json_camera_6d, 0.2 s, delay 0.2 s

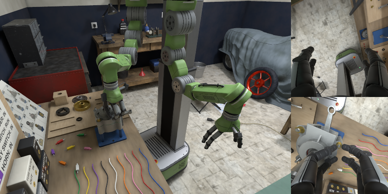R -143 85 786, 1 85 52, 74 35 -58, 10, tips 19 -13 145, 18 13 146, -18 13 146, -18 -13 146. L 345 208 756, 1 85 52, -100 2 -2, 126, tips 18 74 147, 18 -74 147, -18 -74 147, -18 74 147. Base. Camera 645, -1 -85 -52
{"right": {"position": [-0.143, 0.085, 0.786], "rotation": [0.675, -0.395, 0.623, 0.738, 0.345, -0.580], "gripper": 0.010, "thumb": [0.019, -0.013, 0.145], "index": [0.018, 0.013, 0.146], "middle": [-0.018, 0.013, 0.146], "ring": [-0.018, -0.013, 0.146]}, "left": {"position": [0.345, 0.208, 0.756], "rotation": [0.032, 0.519, -0.854, -0.999, 0.023, -0.023], "gripper": 0.126, "thumb": [0.018, 0.074, 0.147], "index": [0.018, -0.074, 0.147], "middle": [-0.018, -0.074, 0.147], "ring": [-0.018, 0.074, 0.147]}, "base": [0.000, 0.000, 0.000]}

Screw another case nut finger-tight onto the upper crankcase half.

{"right": {"position": [-0.137, 0.088, 0.784], "rotation": [0.353, -0.492, 0.796, 0.936, 0.172, -0.308], "gripper": 0.017, "thumb": [0.018, -0.016, 0.147], "index": [0.018, 0.016, 0.147], "middle": [-0.018, 0.016, 0.147], "ring": [-0.018, -0.015, 0.146]}, "left": {"position": [0.345, 0.208, 0.756], "rotation": [0.032, 0.520, -0.853, -0.999, 0.022, -0.024], "gripper": 0.126, "thumb": [0.018, 0.074, 0.147], "index": [0.018, -0.074, 0.147], "middle": [-0.018, -0.074, 0.147], "ring": [-0.018, 0.074, 0.147]}, "base": [0.000, 0.000, 0.000]}
